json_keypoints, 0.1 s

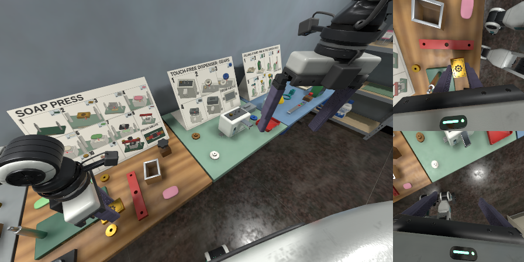R 321 -330 1047, 0 0 -100, -28 -96 0, 128. L 335 176 844, 0 -1 -100, -91 -41 0, 40. Base. Camera 148 -25 1278, 68 -22 -70, -30 -95 0
{"right": {"points": [321.3, -330.4, 1166.7, 342.0, -259.2, 1046.8, 300.3, -401.3, 1046.6]}, "left": {"points": [334.7, 177.8, 964.5, 307.5, 164.3, 844.6, 362.1, 188.5, 844.4]}, "base": [0.0, 0.0, 0.000]}

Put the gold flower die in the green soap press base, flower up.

{"right": {"points": [321.2, -330.3, 1166.8, 341.9, -259.3, 1046.8, 300.3, -401.3, 1046.8]}, "left": {"points": [336.1, 229.0, 966.5, 312.6, 219.5, 846.6, 358.5, 238.4, 846.4]}, "base": [-0.1, 0.1, 0.000]}
